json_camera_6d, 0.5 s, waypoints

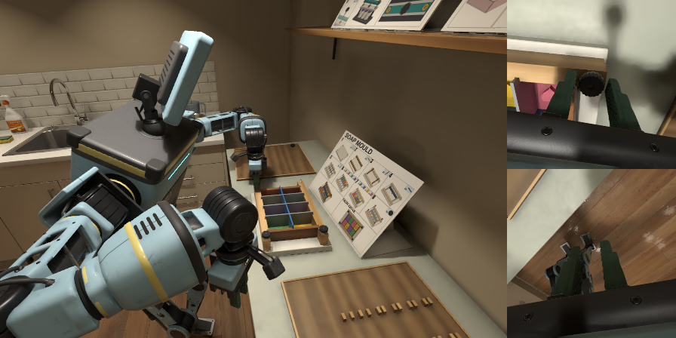R -29 252 520, 4 87 49, -38 47 -79, 22. L 13 59 1082, 5 87 49, 4 -50 87, 36. Base. Camera 674, -4 -87 -49
{"right": {"position": [-0.029, 0.252, 0.520], "rotation": [0.923, 0.156, -0.352, -0.383, 0.472, -0.795], "gripper": 0.022}, "left": {"position": [0.013, 0.059, 1.082], "rotation": [-0.998, 0.023, 0.055, 0.036, -0.496, 0.868], "gripper": 0.036}, "base": [0.000, 0.000, 0.000]}

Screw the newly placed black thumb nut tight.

{"right": {"position": [-0.029, 0.252, 0.520], "rotation": [0.923, 0.157, -0.351, -0.383, 0.471, -0.795], "gripper": 0.022}, "left": {"position": [0.013, 0.059, 1.082], "rotation": [-0.440, 0.463, -0.769, -0.897, -0.182, 0.403], "gripper": 0.036}, "base": [0.000, 0.000, 0.000]}
